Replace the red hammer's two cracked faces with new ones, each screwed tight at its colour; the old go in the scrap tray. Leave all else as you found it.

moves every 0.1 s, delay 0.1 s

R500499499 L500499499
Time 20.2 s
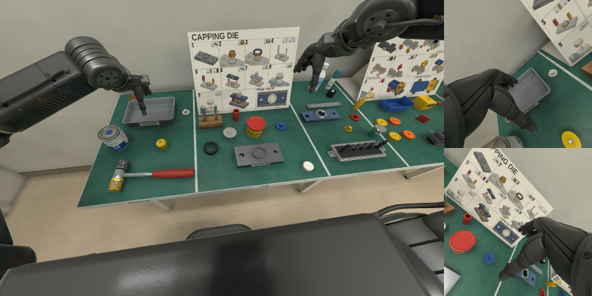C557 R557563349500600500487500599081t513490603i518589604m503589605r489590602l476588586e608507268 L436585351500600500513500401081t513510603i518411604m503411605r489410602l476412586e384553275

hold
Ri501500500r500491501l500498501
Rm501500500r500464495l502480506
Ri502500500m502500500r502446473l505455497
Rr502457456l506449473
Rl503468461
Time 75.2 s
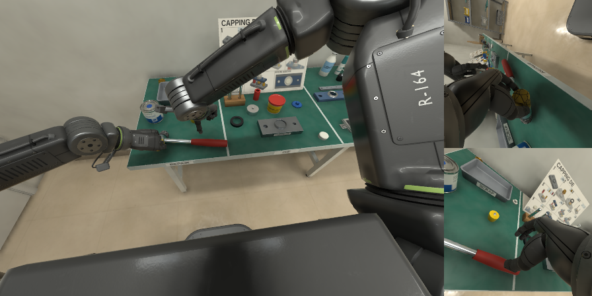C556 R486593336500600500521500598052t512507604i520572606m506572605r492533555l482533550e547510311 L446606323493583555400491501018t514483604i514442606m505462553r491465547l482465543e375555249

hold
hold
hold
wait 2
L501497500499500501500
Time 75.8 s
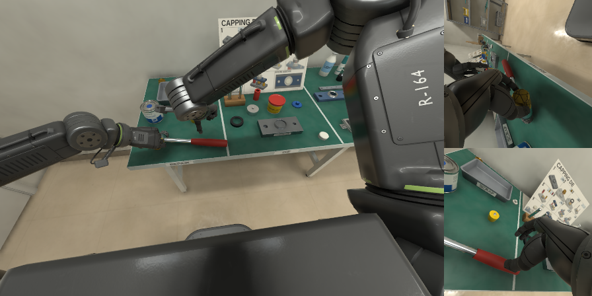C556 R486593336500600500521500598052t512507604i520572606m506572605r492533555l482533550e547510311 L446605324493585553400490502018t514483605i514442606m505462553r491465547l482465543e376554250

L501495502497500501500
L501494504496501501500
L501493505496501501500
L500493505496501501500
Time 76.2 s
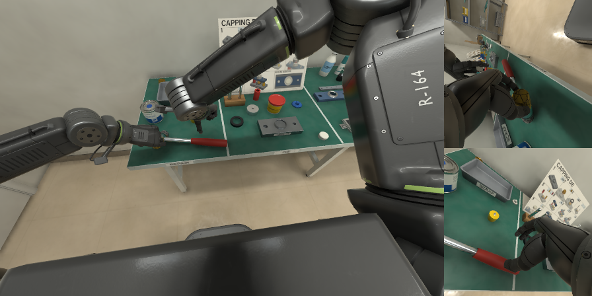C556 R486593337500600500521500598052t512507604i520572606m506572605r492533555l482533550e547510311 L446604324492586550401489502018t514483604i514442606m505462553r491465547l482465543e376554252

L500493505495501502500
L500494505495501502500
L501494506495501502500
L501493506495501501500
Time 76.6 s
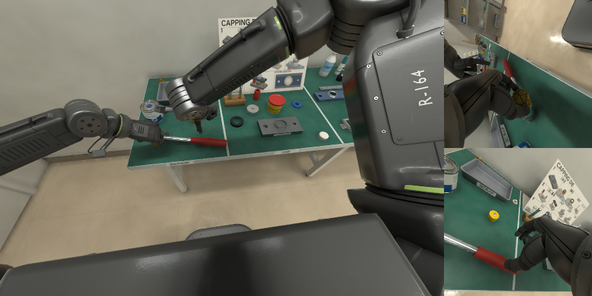C556 R486593336500600500521500598052t512507604i520572606m506572605r492533555l482533550e547510311 L446603326491589546401488504018t514483604i514442606m505462553r491465547l482465543e377554255

L501493506495501501500
L501493506495501501500
L501493506495501501500e505495513
L501493507495502501500
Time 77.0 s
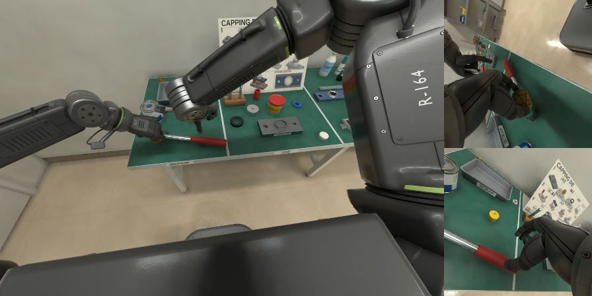C556 R486593336500600500521500598052t512507604i520572606m506572605r492533555l482533550e547510311 L446601328491591540401487506018t514483604i514442606m505462553r491465547l482465543e378553258

L501494507495502502500
L501494506495501502500
L502494506495501502500
L501494507496501501500
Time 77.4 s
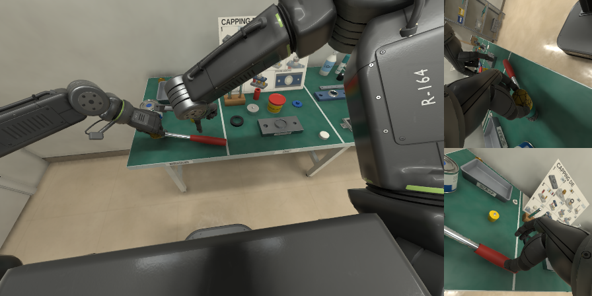C557 R481591336500600500522500598052t512507604i520572606m506572605r492533555l482533550e541509309 L440598330490593535401486509018t514483604i514442606m505462553r491465547l482465543e374550262

L502495507496501501500
L501495507496501501500
L502495506495501501500
L501496507495502501500
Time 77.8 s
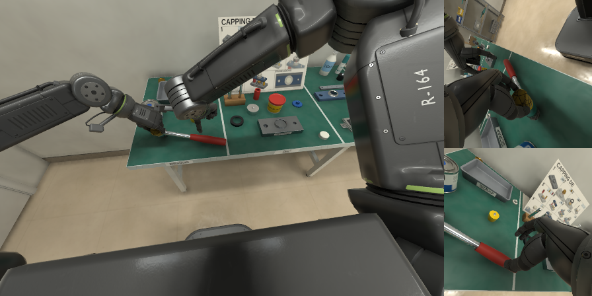C557 R481591336500600500522500598052t512507604i520572606m506572605r492533555l482533550e541509309 L441596332490595531402486511018t514483604i514442606m505462553r491465547l482465543e376549266

L501496507495502501500
L501496507495502501500
L501496507495501501500
L501496507495501501500
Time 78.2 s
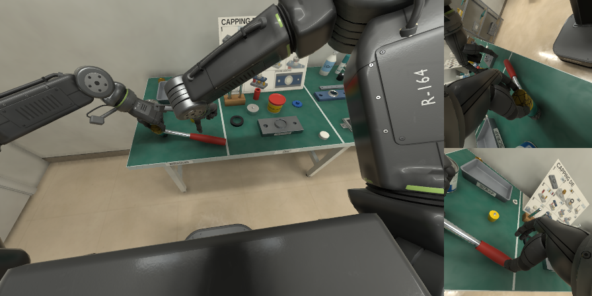C557 R481591336500600500522500598052t512507604i520572606m506572605r492533555l482533550e541509309 L441596334490596525402486514018t514483604i514442606m505462553r491465547l482465543e379549270

L501496507495501501500
L502496508495501501500
L501497508496501501500
L502497508496501501500
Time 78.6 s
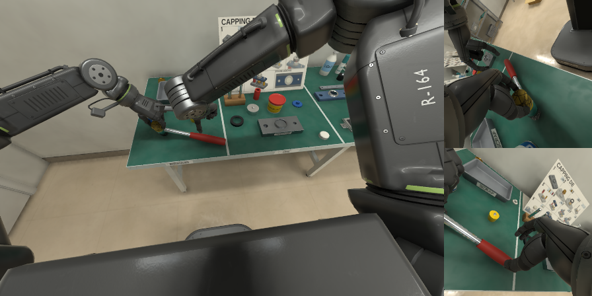C557 R481591336500600500522500598052t512507604i520572606m506572605r492533555l482533550e541509309 L441595337489597519402486516018t514483604i514442606m505462553r491465547l482465543e381549274

L501497507495501501500
L502497507495502501500e511494514
L502497507495502501500
L502497508495501501500
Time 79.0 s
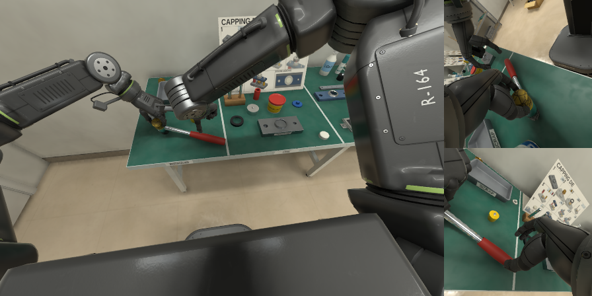C557 R481591336500600500522500598052t512507604i520572606m506572605r492533555l482533550e541509309 L441595339488598514403486518018t514483604i514442606m505462553r491465547l482465543e384548277

L502498507495501501500e512493514
L502498508495501501500
L502498507495501501500e513491513
Re501503499 L502498507496501501500
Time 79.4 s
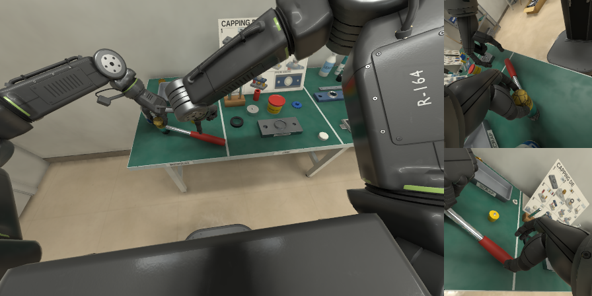C557 R486593336500600500521500598052t512507604i520572606m506572605r492533555l482533550e546511310 L446597342487599508403486520018t513483604i514442606m505462553r491465547l482465543e393548281

L502498507496501501500e513492512
Re503507497 L501499505
L501498503498501500500e508493507
Re502506497 L501499501499500500500
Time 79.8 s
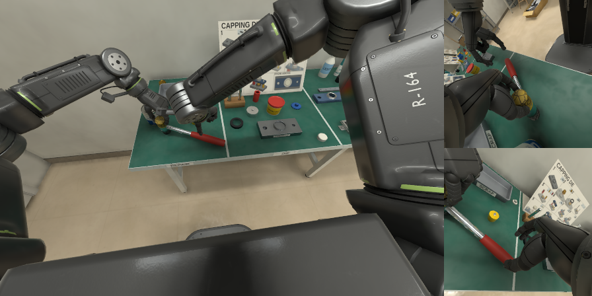C557 R486598336500600500523500597052t512507604i520572606m506572605r492533555l482533550e546515310 L446602345487599504404486523018t513483604i514442606m505462553r491465547l482465543e395551287

Le504495503
hold
hold
hold
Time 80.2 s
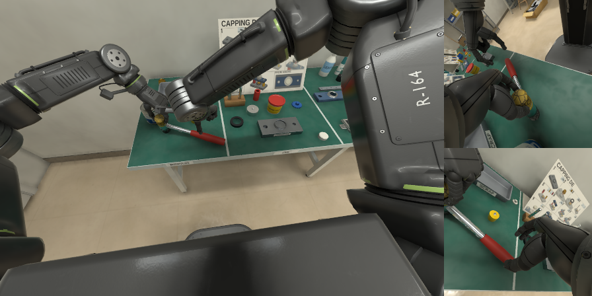C556 R486593336500600500521500598052t512507604i520572606m506572605r492533555l482533550e546511311 L446597345487599503403487521018t513483604i514442606m505462553r491465547l482465543e397546286

hold
hold
L501499500t501480495i502521493r500499500
L502499501t501482496i501519494e504497503
Re500501501 L502499502t501484496i501517494
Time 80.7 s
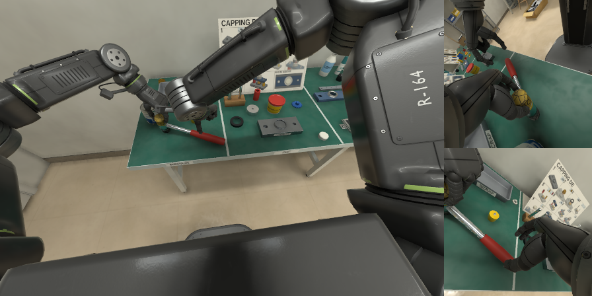C557 R486593336500600500521500598052t512507604i520572606m506572605r492533555l482533550e547511311 L446597345487599503403487521018t513483604i514442606m505462553r491464547l482465543e397545286

L502499503t502485497i502516495
L502499504i502515496
L502500505t502486497e507496506
L502500505i501514496
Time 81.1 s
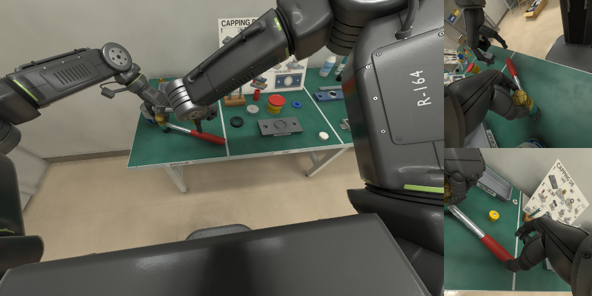C556 R486593336500600500521500598052t512507604i520572606m506572605r492533555l482533550e547511311 L447597346487599503403487521019t512483605i513442605m505462553r491464547l482465543e398543287

L502500506e508495506
L502500505
L502500505t503487498
L502500504i502513497
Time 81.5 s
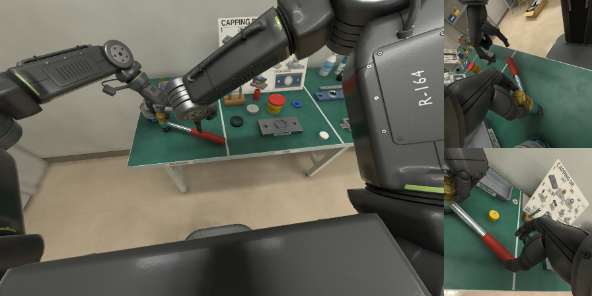C556 R486592336500600500521500598052t512507604i520572606m506572605r492533555l482533550e547511311 L447596348487599503403487521019t512483604i513442605m505462553r491464547l482465543e400541288

L501500503
L501500502
hold
hold
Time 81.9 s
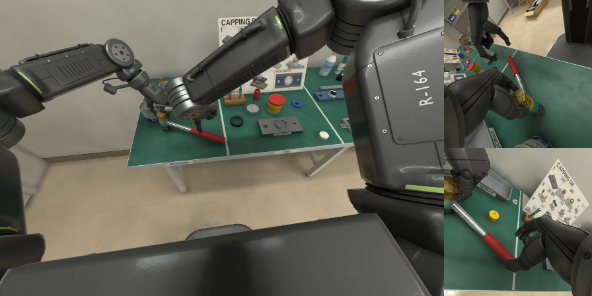C556 R486592336500600500521500598052t512507604i520572606m506572605r492533555l482533550e547511311 L447596349487599503403487521019t512483604i513442605m505462553r491464547l482465543e401541289

hold
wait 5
R500503502500501500500
R498506504t500501500
R497510506500502500500i500499500m500499500
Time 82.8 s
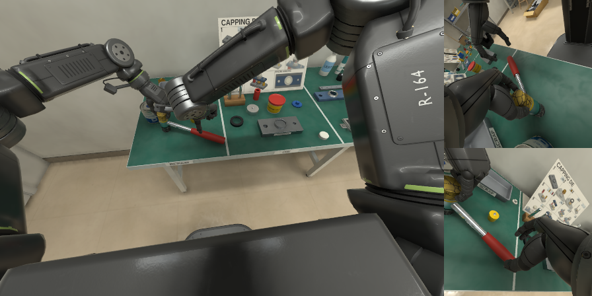C556 R486593337500600500522500598052t512507604i520572606m506572605r492533555l482533550e547511311 L447596350487599503403486521019t512484605i513442605m505462553r491464547l482465543e402541289

R496513507
R495515508501502501500
R495517509501502501500i500501500
R496519508501503501500i500499500
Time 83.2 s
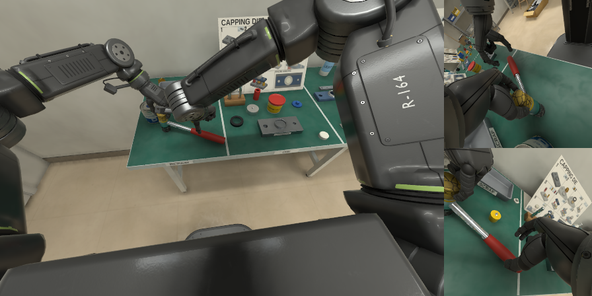C556 R484597339500600500524500597051t512508604i520571606m506571605r492533555l482533550e544514312 L447596350487599503403486521019t512484605i513442605m505462553r491464547l482465543e402541289

R497521507i500501500e488514505
R498521504500502500500i500499500m500499500
R499521501t500501500i500498500
R500520500500501500500t500506500m500498500
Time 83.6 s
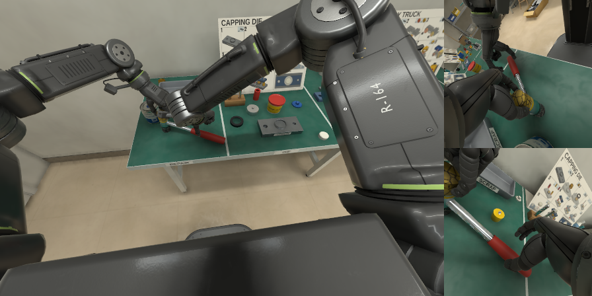C556 R483604341500600500526500597050t512508604i520571606m505571605r492533555l482533550e541518314 L447596350487599503403486521019t512483605i513442605m505462553r491464547l482465543e402541289

R501518500t500502500
R501515500t500506500i500498500m500497500
R501513500t500499500i500499500m500499500
Rt500498500
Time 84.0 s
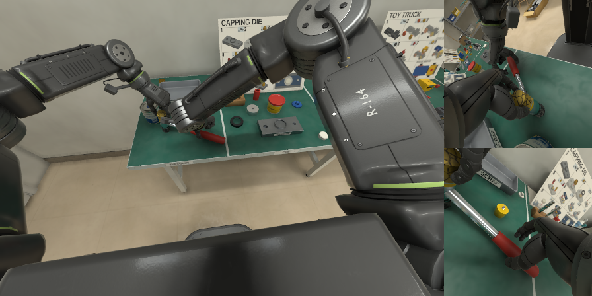C556 R483609342500600500527500596043t512512604i520568606m505568605r492533555l482533550e539522315 L447597350487599503403486521019t512483605i513442605m505462553r491464547l482465543e402541289

R500505499i500501500m500501500
hold
hold
hold
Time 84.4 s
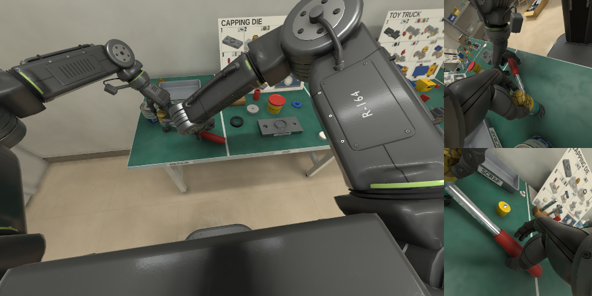C556 R483611342500600500527500596047t512510604i520569606m505569605r492533555l482533550e539524315 L447597350487599503403486521019t512483605i513442605m505462553r491464547l482465543e402541289

hold
Rt500505500i500495500m500495500
Lt504487498
Rt500505500i500495500m500495500
Rt500504500i500495500m500495500
Rt500504500i500495500m500495500
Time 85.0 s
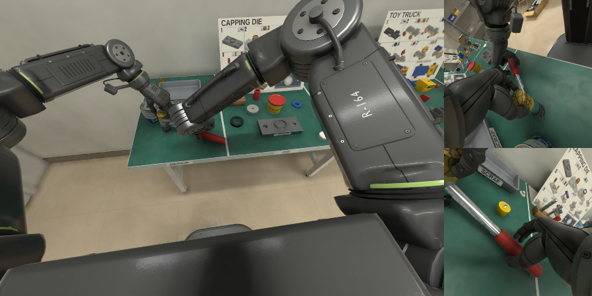C556 R483611342500600500527500596038t512514604i520564606m505564605r492533555l482533550e539524315 L447597350487599503403487521019t513483605i513442605m505462553r491464547l482465543e402541289

Rt500504500i500494500m500495500
Rt500504500i500494500m500495500
Rt500504500i500494500m500495500
Rt500504500i500494500m500495500
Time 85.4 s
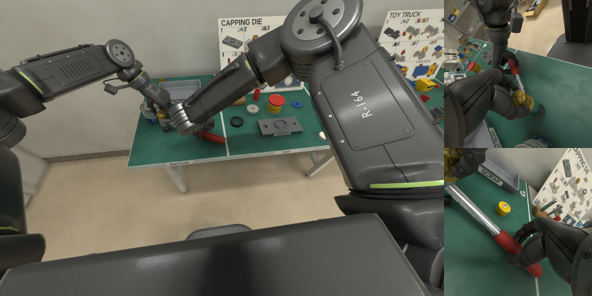C556 R483611342500600500527500596027t513519604i520558606m505558605r492533555l482533550e539524315 L447597350487599503403486522019t513483605i513442605m505462553r491464547l482465543e402541289

Rt500504500i500499500m500495500
Rt500503499i500497499m500499499
Rt501510497i499493498m500497498r500501498l500500498
Rt501517495i499490497m499493497r500500497
Rt502517495i499490497m499492497
Rt502517495i499489496r500500498l501500498
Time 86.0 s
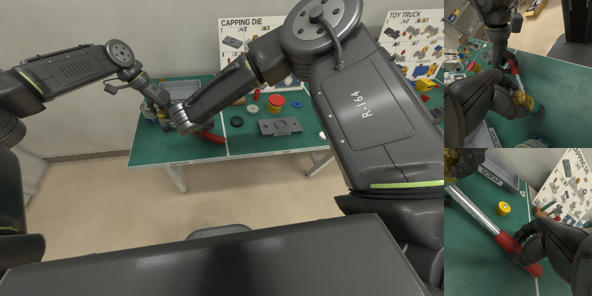C556 R483611342500600500527500596020t513522604i520555606m505555605r492534554l482533549e539524315 L447597350487599503403486522019t513484605i513442605m505462553r491464547l482465543e402541289

Rm500492497r500500498
Ri498489497r500500498l501500498
Rr500500498l500500498
hold
Rr500500498l500500498
hold
R501500499
R501501499r500501499l500501499
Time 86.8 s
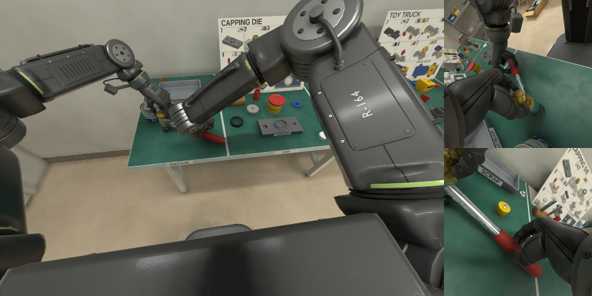C556 R483611342500600500527500596019t513522604i520554606m505554605r492534549l482533544e539524315 L447597350487599503403486522019t513484605i513442605m505462553r491464547l482465543e402541289

R501502499
hold
Rt501517495r499501499l500501499
hold
R501502499
hold
Rr500501499
hold
hold
R501503499
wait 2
Lt503478494i502521493
R501502499 Lt505467488i505531486m500500501
Lt506464486i506533484
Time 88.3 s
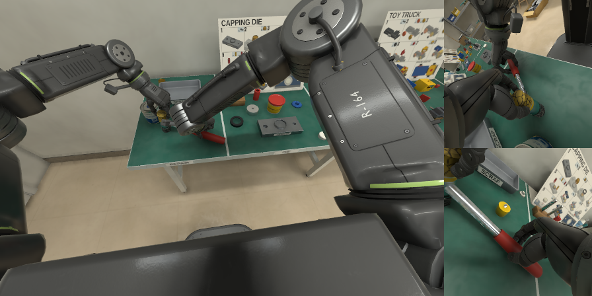C556 R483611342500600500527500596020t513522604i520554606m505554604r491536547l482535543e539524316 L447597350487599503403486522018t513483605i513442605m505462553r491464547l482465543e402541290

Lt506464486i507534484m500500499
R501502499 Lm500500499
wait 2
L501500499500497500500
L501500499501495500500
L501500499501493500500
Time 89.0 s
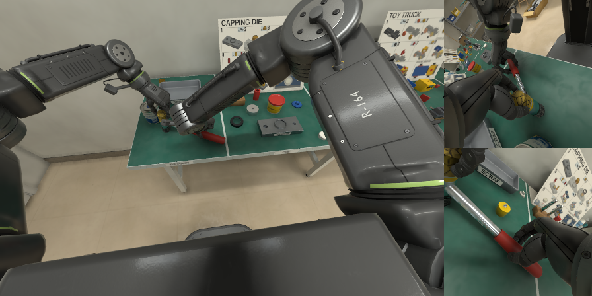C556 R483611342500600500527500596020t513522604i520554606m505554605r491536547l482535543e539524316 L447597350487599503403486521018t512483605i512443605m505462553r491464547l482465543e402541289

L501500500501492499500
L501500500501492499500
L501500500501492499500
L501501500502492500500
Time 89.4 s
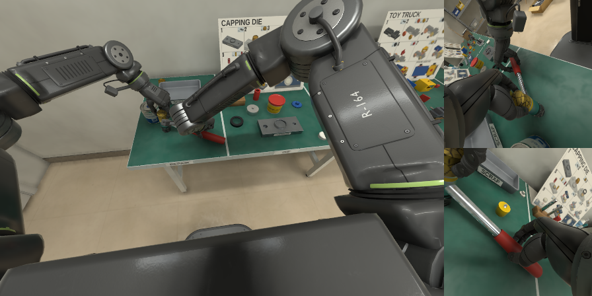C556 R483611342500600500527500596020t513522604i520554606m505554605r491536547l482535543e539524316 L447597350487599503402487514018t510483604i513443605m505462553r491464547l482465543e400541288

L501501500502491500500
L501501500501491500500t510464485
L500500500501491499500
L500500500501491499500
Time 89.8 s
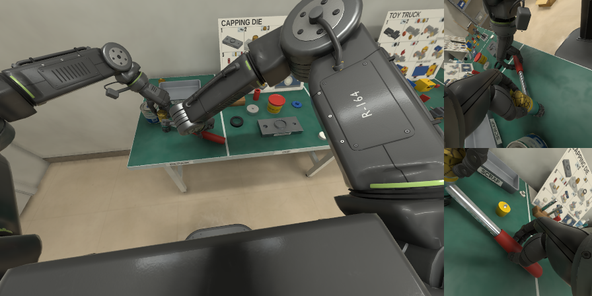C556 R483611342500600500527500596019t513522604i520554606m505554605r491536547l482535543e539524316 L447597350486599503401486505017t508483604i513443605m505462553r491464547l482465543e399541287

L500500500502491499500t513464485
L500501500501492500500
L500500500501492500500e497496497
L500500500501492500500
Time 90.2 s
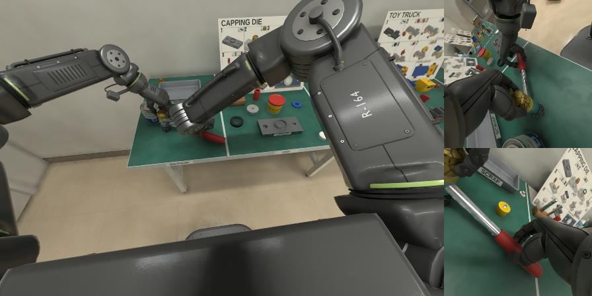C556 R483611342500600500527500596019t513522604i520554606m505554605r491536547l482535543e539524316 L447597350487599503401487497017t507482604i513443605m505462553r491464547l482465543e397540285

L500500500502491500500t515464485
hold
hold
Lt517463485
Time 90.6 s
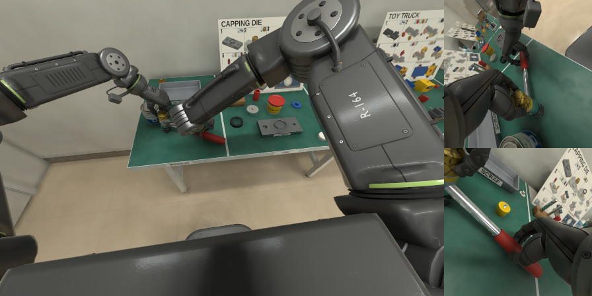C556 R483612342500600500527500596019t513522604i520554606m505554605r491536547l482535543e538525316 L447597350487599503401487489017t507482604i514443605m505462553r491464547l482465543e396540284

hold
hold
Lt516456478i508539478
Lt516455476i509540476
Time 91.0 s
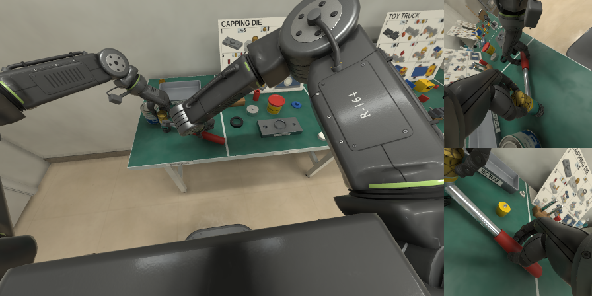C556 R483612342500600500527500596019t513522604i520554606m505554605r491536547l482535543e538525316 L447597350487599503402487488017t508483604i514443605m505462553r491464547l482465543e396540284

Lt516455475
Li509541475
hold
Lt512457476
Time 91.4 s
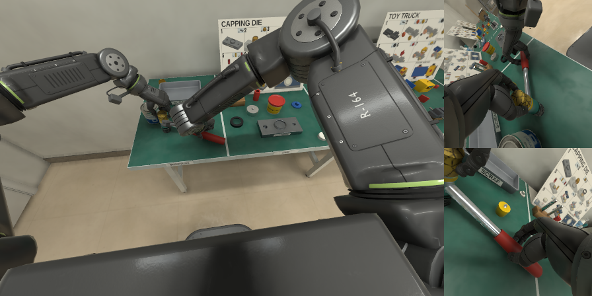C556 R483612342500600500527500596019t513522604i520554606m505554605r491536547l482535543e538525316 L447597350487599503402487488017t513481604i512442605m505462553r491464547l482465543e396540284

L502500499500499500500t506458478
Rt502518495m500494498 Lt498459479i510541476
hold
L502500498500497500500
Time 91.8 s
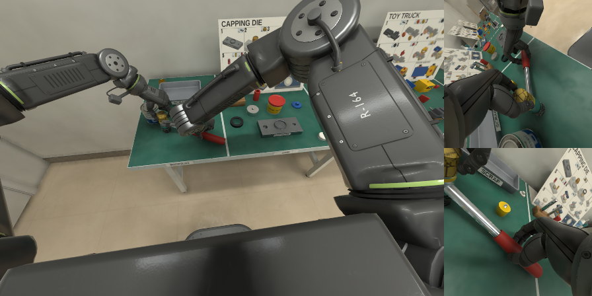C556 R483612342500600500527500596020t512521604i520553606m505553604r491536547l482535543e539524315 L447598350487599504402488487015t525480604i512443604m505462553r491464547l482465543e396540284

L502500499500495500500t496459479
L502500499500493500500
L502500499500492500500t495459479
L502500498501492500500
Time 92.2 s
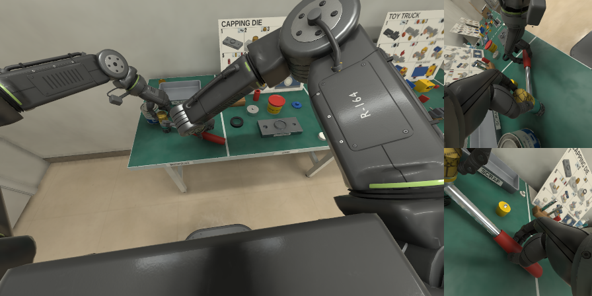C556 R483612342500600500527500596020t512521604i520554606m506554604r491536547l482535543e539525316 L447598350487599504402488483015t524480604i512443604m505462553r491464547l482465543e395540283

L502500498501492500500
L502500499501492500500t496459479i509542475
L502500499501492500500
L502500499501492500500
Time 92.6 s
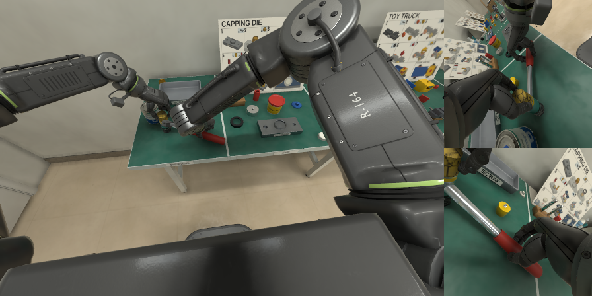C556 R483612342500600500527500596020t512522604i520554606m506554604r491536547l482535543e539525316 L447598350487599503404489474016t520480604i512442605m505462553r491464547l482465543e394539282

L502500499501493500500
L502500499500495500500t498459479i509544474
hold
hold
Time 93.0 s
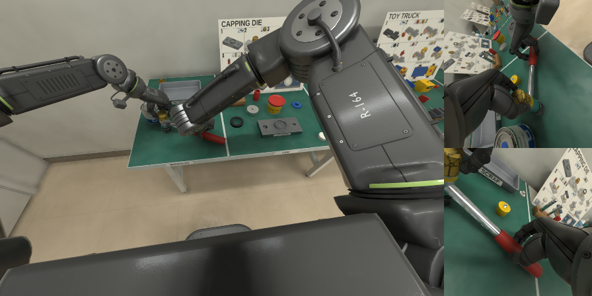C556 R483612342500600500527500596019t512522604i520554606m506554604r491536547l482535543e539525316 L447598350487599504406489467016t517480604i512441605m505462553r491464547l482465543e393538281

hold
hold
L502500499501492500500t501466485i507540480l500500499e500494499
L502500500502485500500t500474491i506533487
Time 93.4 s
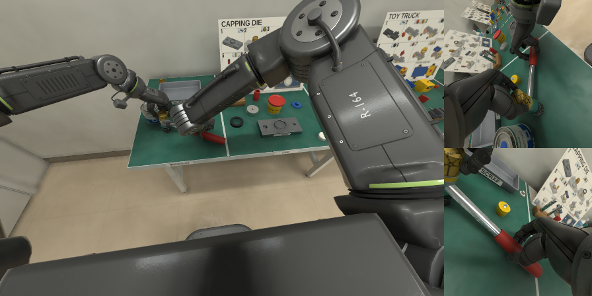C556 R483612342500600500527500596019t512522604i520554606m506554605r491536547l482535543e539525316 L447598350487599503407489466016t513479604i512440605m505462553r491464547l482465543e393538281

L502500500503478500500t499479493i504529490
L501500500504476500500t501481495i504525492
L500500499504475500500t501481495i502521493
L501500499503476499500t503482496i499518494e501485496
